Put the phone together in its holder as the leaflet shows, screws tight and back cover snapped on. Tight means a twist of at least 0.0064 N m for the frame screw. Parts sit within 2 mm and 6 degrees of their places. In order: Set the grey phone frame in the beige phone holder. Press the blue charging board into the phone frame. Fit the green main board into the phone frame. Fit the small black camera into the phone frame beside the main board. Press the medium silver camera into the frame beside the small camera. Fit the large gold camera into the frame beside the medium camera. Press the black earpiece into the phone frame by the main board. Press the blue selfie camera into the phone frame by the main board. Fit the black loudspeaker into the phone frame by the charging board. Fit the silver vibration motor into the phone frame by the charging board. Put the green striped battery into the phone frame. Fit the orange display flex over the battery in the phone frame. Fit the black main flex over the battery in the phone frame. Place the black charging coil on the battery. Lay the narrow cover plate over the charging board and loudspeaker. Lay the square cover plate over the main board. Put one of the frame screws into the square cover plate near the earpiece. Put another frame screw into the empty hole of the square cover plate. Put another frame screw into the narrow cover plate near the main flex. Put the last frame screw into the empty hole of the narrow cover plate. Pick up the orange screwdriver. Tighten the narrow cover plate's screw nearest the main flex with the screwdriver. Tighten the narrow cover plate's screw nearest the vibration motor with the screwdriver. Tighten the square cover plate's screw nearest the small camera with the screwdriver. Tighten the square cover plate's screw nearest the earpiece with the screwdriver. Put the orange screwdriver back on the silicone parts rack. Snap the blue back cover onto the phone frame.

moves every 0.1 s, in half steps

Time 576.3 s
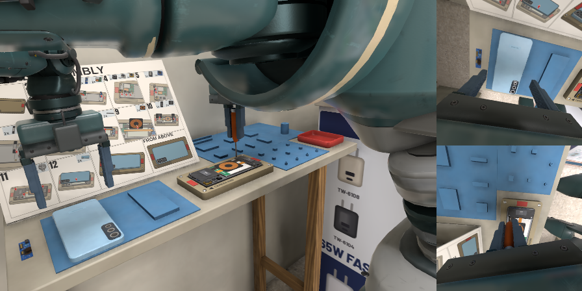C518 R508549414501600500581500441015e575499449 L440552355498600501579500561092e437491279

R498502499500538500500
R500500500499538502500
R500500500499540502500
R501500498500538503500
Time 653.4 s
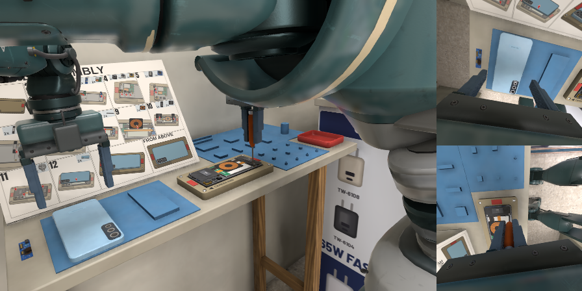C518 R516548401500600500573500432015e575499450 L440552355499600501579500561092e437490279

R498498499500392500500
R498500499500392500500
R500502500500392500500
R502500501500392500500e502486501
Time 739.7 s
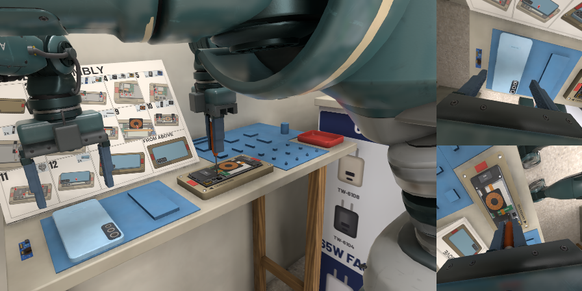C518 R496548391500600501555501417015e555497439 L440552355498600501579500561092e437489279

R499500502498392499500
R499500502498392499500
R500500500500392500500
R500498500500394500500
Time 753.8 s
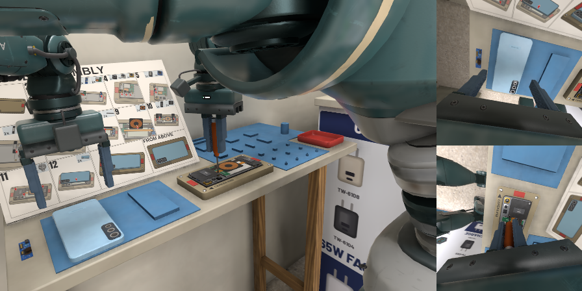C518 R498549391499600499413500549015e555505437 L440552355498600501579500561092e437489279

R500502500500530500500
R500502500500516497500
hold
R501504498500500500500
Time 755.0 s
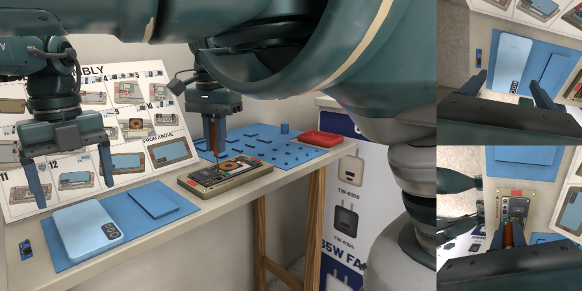C518 R498549391500600499418500557015e555505437 L440552355499600501579500561092e437489279

R500498500500416500500
R499500502500396500500
R499500502500394500500
R500500500500394500500
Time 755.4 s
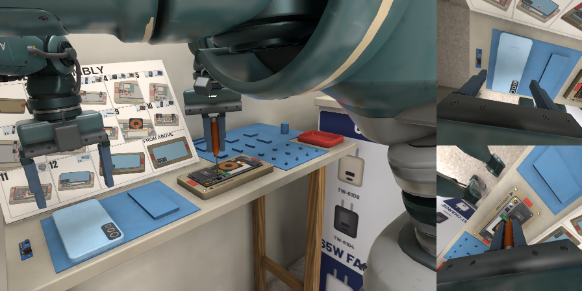C518 R498548392500600499402500482015e555502438 L440552355498600501579500561092e437489279

R500498500500392500500
R500500500500392500500
R500500500500392500500
R499500502500392500500
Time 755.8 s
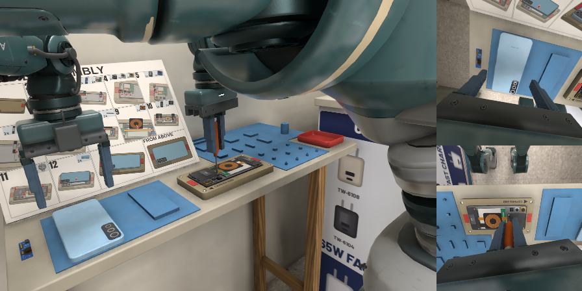C518 R496548392501600500443501418015e555499438 L440552355498600501579501561092e437489279

R500500500500392500500
R498500499500392500500
R498500499500392500500
R500500500500392500500
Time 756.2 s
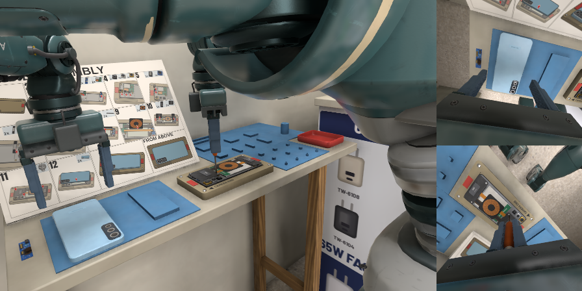C518 R495548392501600501519501402015e554497438 L440552355498600501579500561092e437489279

R501500498500394500500
R501498498500392500500
R501498498500392500500
R500498500500392500500
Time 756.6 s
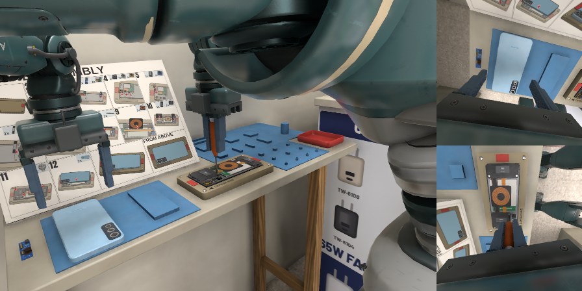C518 R496548390500600501583501444015e554495439 L440552355498600501579500561092e437489279

R499500502498392499500
R500500500498392499500
R500500500500392500500
R500500500500392500500
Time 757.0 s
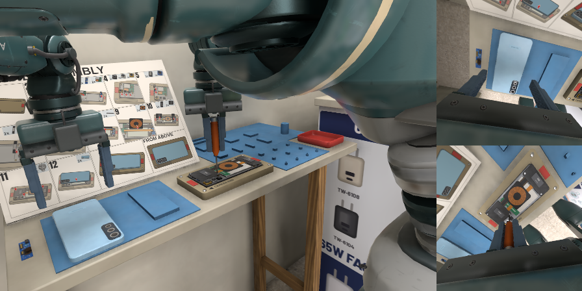C518 R496548390500600501598500520015e555493439 L440552355498600501579500561092e437489279

R500500500500392500500
R500498500500392500500
R500498500500398500500
R500500503500436500500
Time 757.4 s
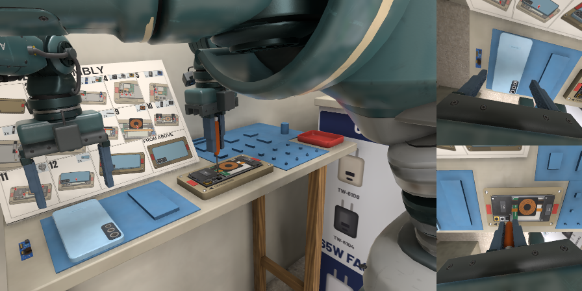C518 R497548390499600500559500581015e555492439 L440552355498600501579500561092e437489279

R501502506500478500500
R499502504500496500500
R500502500
hold
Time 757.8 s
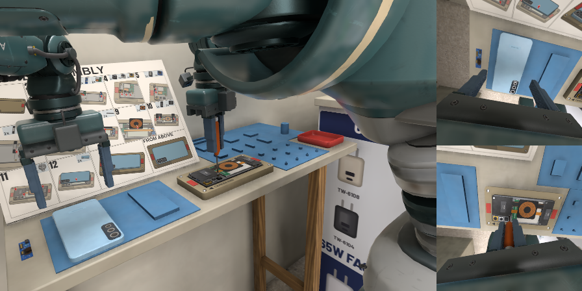C518 R497548390499600500556500583015e555492439 L440552355498600501579500561092e437489279

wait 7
R500502500
hold
hold
hold
hold
R499502502
hold
hold
R500500500
hold
hold
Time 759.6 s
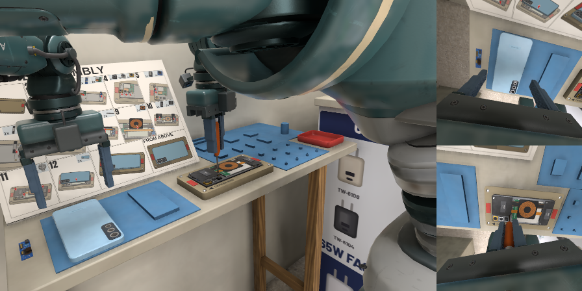C518 R497549390499600500556500583015e555492439 L440552355498600501579500561092e437489279

hold
R500502500
hold
R502502501
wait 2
R500500503
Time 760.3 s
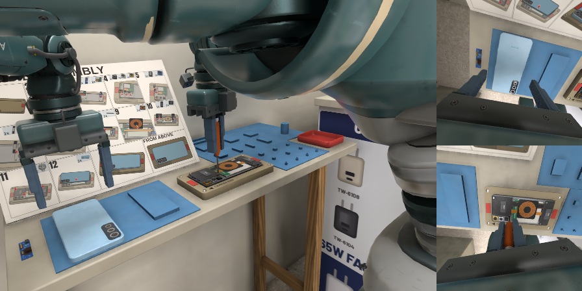C518 R497549390499600500556501583015e555492439 L440552355498600501579500561092e437489279

hold
hold
R500502500
R498502499
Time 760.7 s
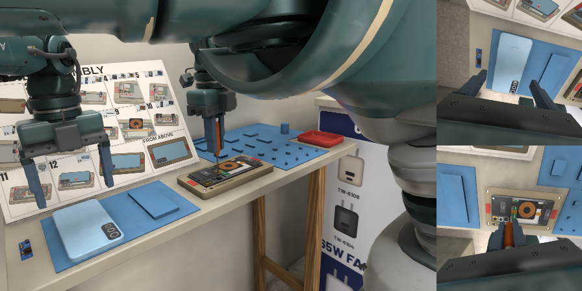C518 R497549390499600500556500583015e555492440 L440552355498600501579500561092e437489279

hold
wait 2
R500500497
hold
hold
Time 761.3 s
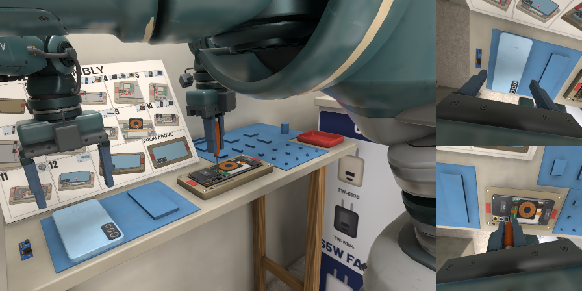C518 R497549390499600500556500583015e555492439 L440552355498600501579501561092e437489279

R501500498
R503500500
hold
R502502501
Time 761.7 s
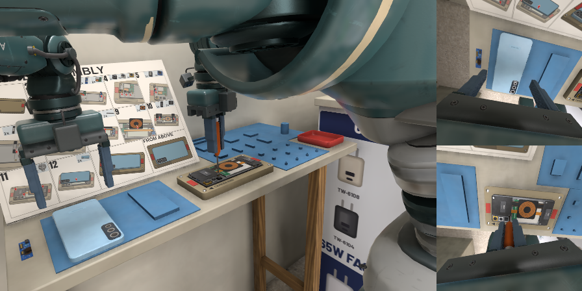C518 R497549390499600500556500583015e555492440 L440552355499600501579500561092e437489279

hold
R500502503
hold
R499500502
R499500502
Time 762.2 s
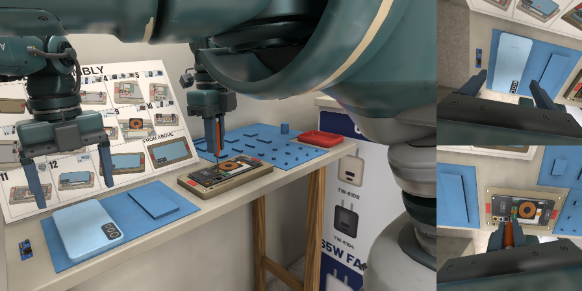C518 R497549390499600500556501583015e555492440 L440552354498600501579500561092e437489279

hold
hold
R500502500
hold
hold
hold
hold
hold
R500500500
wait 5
R500502500
hold
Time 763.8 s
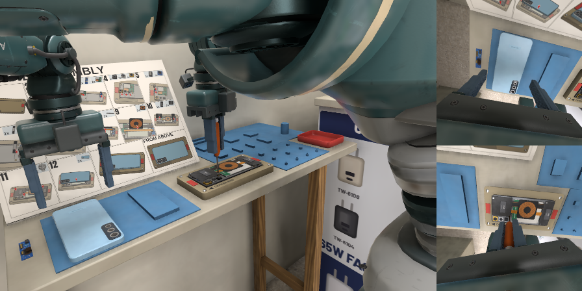C518 R497549390499600500556500583015e555492439 L440552355498600501579500561092e437489279

R500504500500508500500
R500504500500524500500
R500504500500536500500
R500504500500538500500
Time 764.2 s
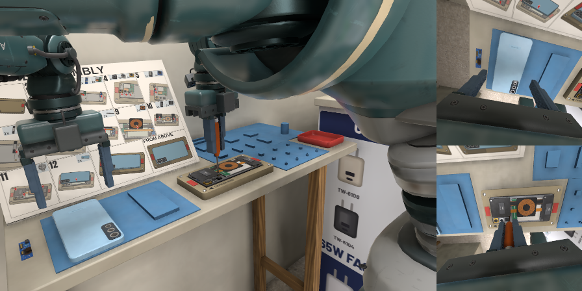C518 R497549390499600500570500571015e555492439 L440552355498600501579501561092e437489279

R500504500500538500500
R500502500500540500500
R500502500500540500500
R500502500500540500500
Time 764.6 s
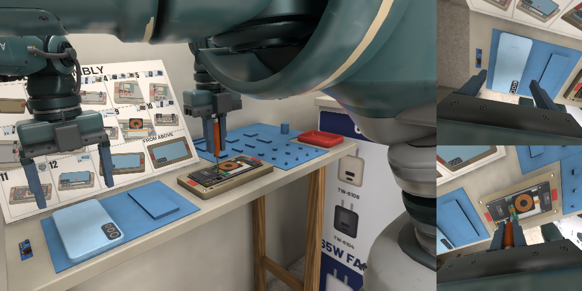C518 R497549390500600501587500549015e555493439 L440552355498600501579500561092e437489279

R500504500500540500500
R502504501499540502500
R502502501499540502500
R500502500500540500500
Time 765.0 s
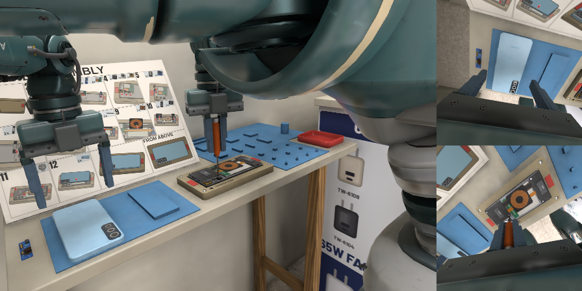C518 R497549391499600500598501522015e556493440 L440552355498600501579500561092e437489279

R500502500501540498500
R500502500500540500500
R500502500500538500500
R500504500500540500500
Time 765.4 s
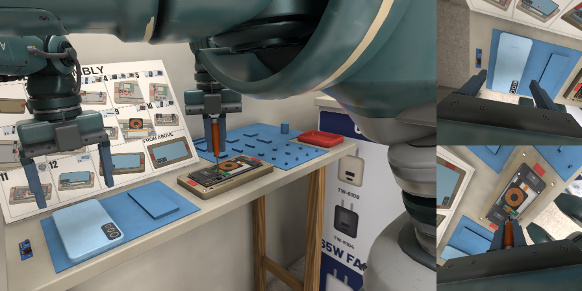C518 R496549391500600501600500494015e555493439 L440552355498600501579501561092e437489279

R500502500500540500500
R500502500500540500500
R500502500500538500500
R500502500500540500500
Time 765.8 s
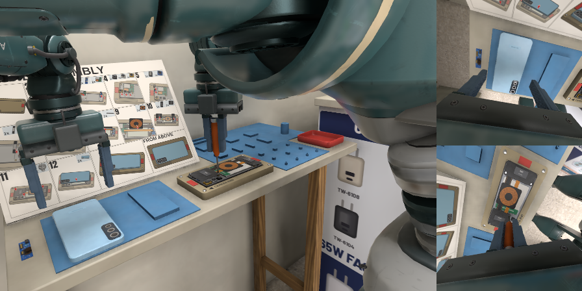C518 R496549391500600501595500469015e555494439 L440552355498600501579500561092e437489279

R500504500500540500500
R500502500500540500500
R500502500500540500500
R500504500500538500500
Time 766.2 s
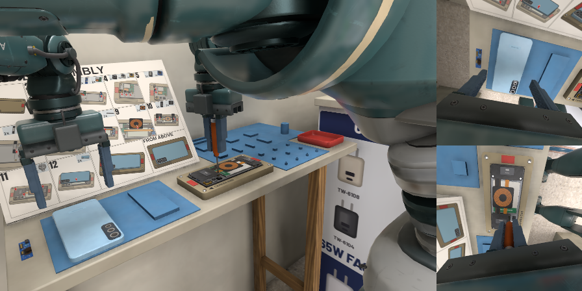C518 R496549391501600501580500440015e555494439 L440552355498600501579500561092e437489279

R501504498502538501500
R501502498502540501500
R500502500500540500500
R502502501497538500500
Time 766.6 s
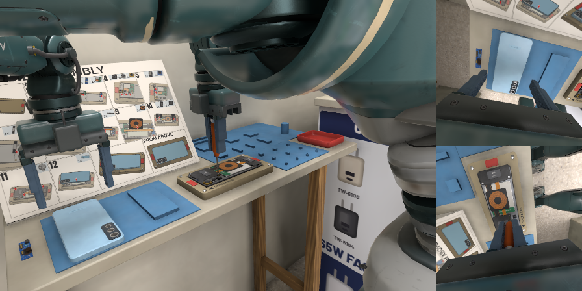C518 R496549391501600501560500420015e555495439 L440552355498600501579500561092e437489279

R500504500500538500500
R502502501500540500500
R502502501500540500500
R500502500500540500500
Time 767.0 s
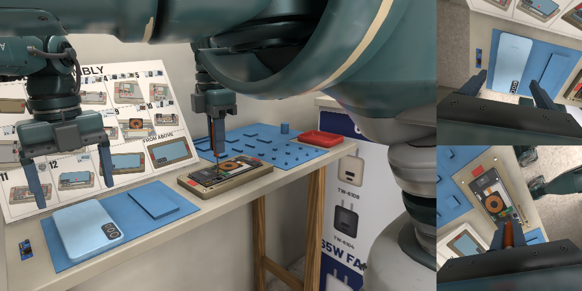C518 R496549392500600500535500406015e556496440 L440552354498600501579500561092e437489279

R500504500501540498500
R500502500501540498500
R500502500500538500500
R500502500500538500500
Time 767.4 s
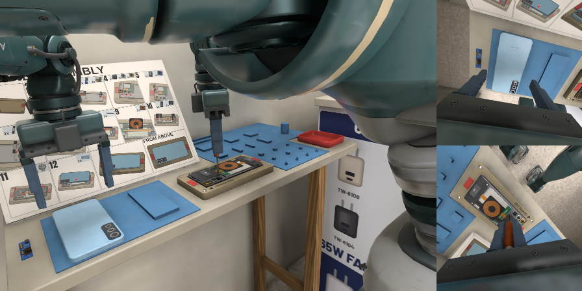C518 R497549392501600500507500400015e555496439 L440552355498600501579500561092e437489279

R500504500500540500500
R500502500500540500500
R500502500500538500500
R500504500500538500500
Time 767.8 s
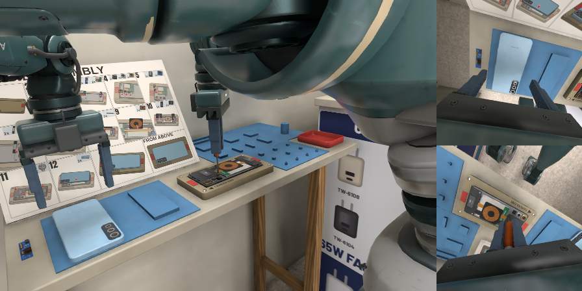C518 R497549392501600500479500402015e556497439 L440552355498600501579500561092e437489279

R500504500500540500500
R502502501500540500500
R500502500501538498500
R500502500501538498500
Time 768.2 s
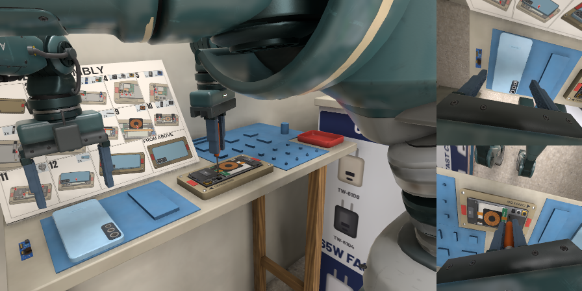C518 R497549392501600500452500412015e556498439 L440552355498600501579500561092e437489279

R500502500501540498500
R500504500500540500500
R500502500500538500500
R500502500500538500500
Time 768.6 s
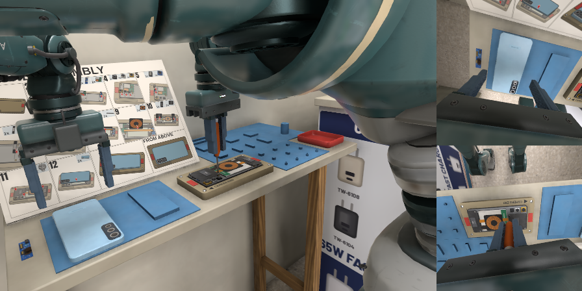C518 R497549392500600500429500430015e555499439 L440552355498600501579500561092e437489279

R500502500500538500500
R500504500500540500500
R500502500500540500500
R500502500500540500500
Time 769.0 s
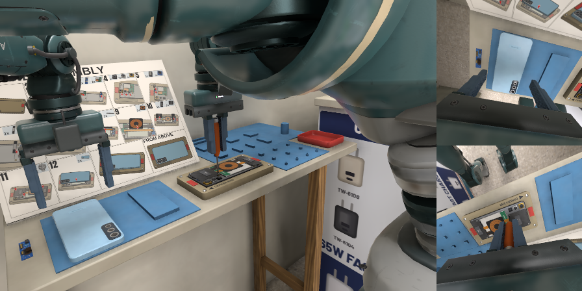C518 R498549392500600500412500453015e555500439 L440552355498600501579500561092e437489279

R500504500501538498500
R500502500501538498500
R500502500500538500500
R500502500500538500500
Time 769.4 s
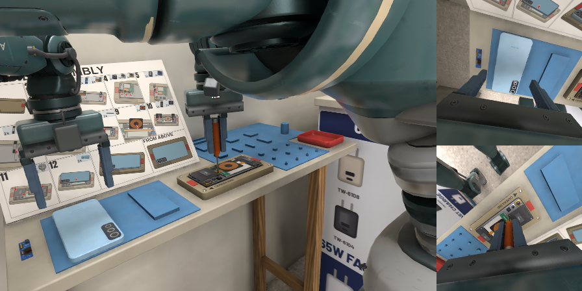C518 R498549392500600500402500480015e555500438 L440552355498600501579500561092e437489279

R500504500498538499500
R500502500498540499500
R500502500500540500500
R500502500500538500500
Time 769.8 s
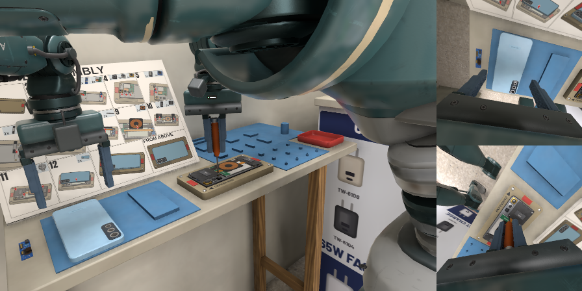C518 R498549392500600499400500505015e555501438 L440552355498600501579500561092e437489279

R500504500501538498500
R500502500501538498500
R500502500500538500500
R500504500498538499500
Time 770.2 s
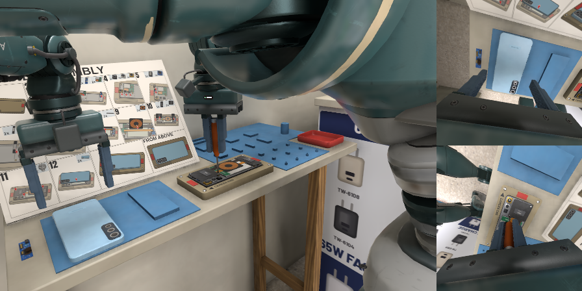C518 R498549392500600499407500536015e555502438 L440552355498600501579500561092e437489279

R500502500498540499500
R500502500500540500500
R500502500500530500500
hold
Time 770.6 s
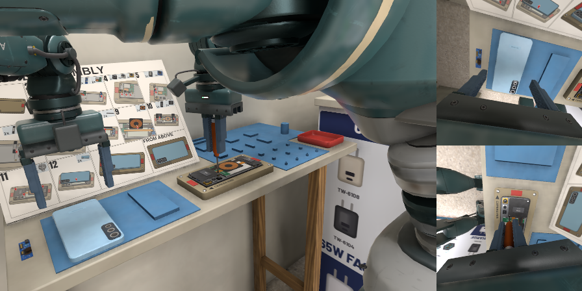C518 R498549391500600499418500558015e555503438 L440552355498600501579500561092e437489279

hold
R500504500500500500500
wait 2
R500500500
hold
R500498500
R500496500500492500500
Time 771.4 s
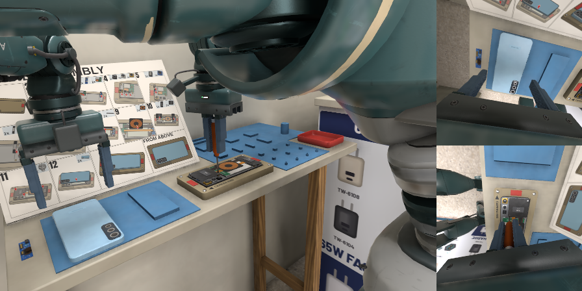C518 R498549391499600499418500558015e555503438 L440552355499600501579500561092e437489279

R498496499501456498500
R498498499501416498500
R500500500500396500500
R500498503499394502500
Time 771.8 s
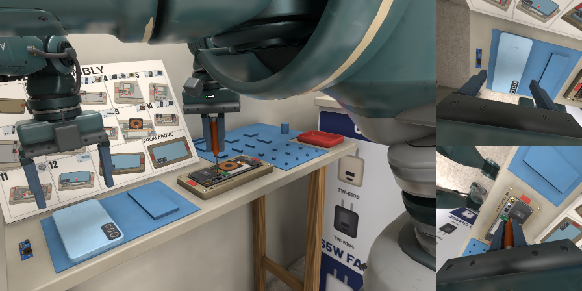C518 R498549392500600500400500501015e555501438 L440552355498600501579500561092e437489279

R500498500500394500500
R500500500500394500500
R500500500500392500500
R499500502500392500500
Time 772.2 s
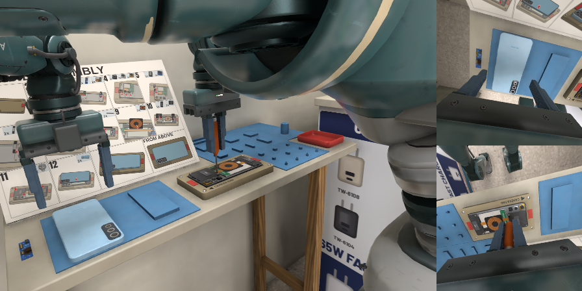C518 R497548392501600500428500430015e555498438 L440552355498600501579500561092e437489279

R500500500500392500500
R500498500500392500500
R500498500500392500500
R501500498500392500500
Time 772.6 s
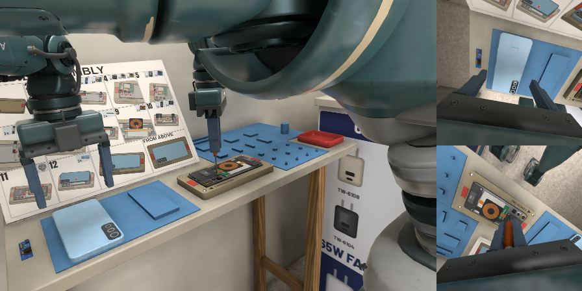C518 R496548392501600501499501400015e555496439 L440552355498600501579501561092e437489279

R501502498500392500500
R500500500500392500500
R500500500500392500500
R500500500500392500500
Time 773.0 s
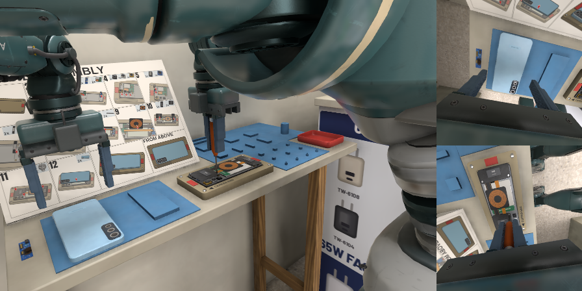C518 R496548391500600501563501422015e555494439 L440552355498600501579500561092e437489279

R500500500498392499500
R499500502498392499500
R500500500500392500500
R500500500500392500500
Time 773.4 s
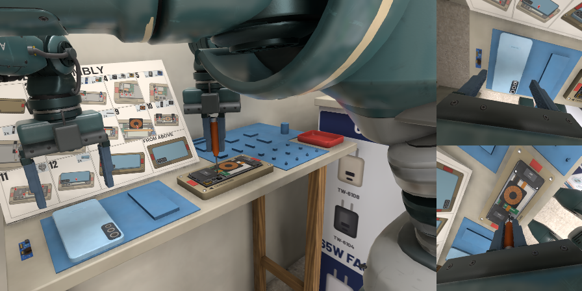C518 R496548390500600501600500500015e555493439 L440552355498600501579500561092e437489279

R500498500500392500500
R500500500500392500500
R501500498500392500500
R500500500500400500500
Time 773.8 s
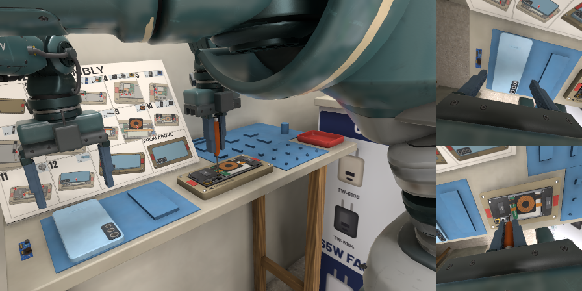C518 R497548390499600500571500571015e555492439 L440552355498600501579500561092e437489279

R500500503500438500500
R501502506500476500500
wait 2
R500502500
hold
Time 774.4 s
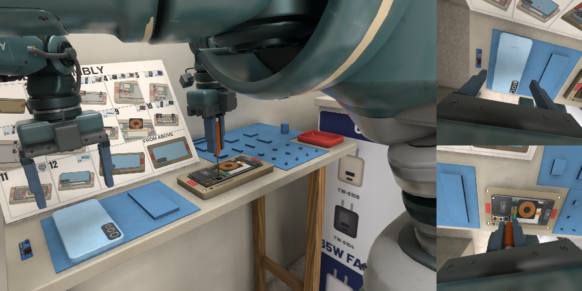C518 R498549390499600500556500583015e555491439 L440552355498600501579500561092e437489279

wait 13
R498500499
hold
hold
R500502500
hold
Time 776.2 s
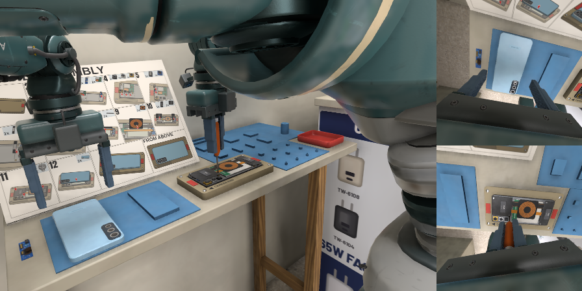C518 R497549390499600500556500583015e555491439 L440552355498600501579500561092e437489279

R501502498
hold
hold
R502500501
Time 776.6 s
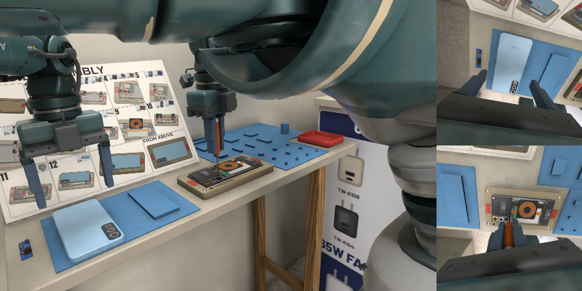C518 R497549390499600501556500583015e555491439 L440552355498600501579500561092e437489279

hold
hold
R500502500
hold
hold
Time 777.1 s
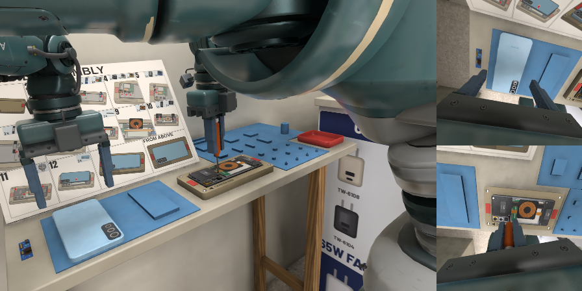C518 R497549390499600500556500583015e555492439 L440552355498600501579500561092e437489279

R499502502
hold
R498502499
R498500499
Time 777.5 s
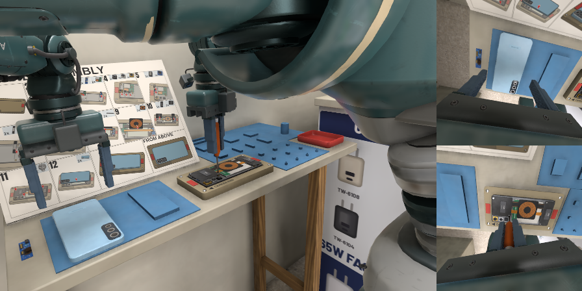C518 R497549390499600500556500583015e555492439 L440552355498600501579501561092e437489279

hold
R501500498
hold
hold
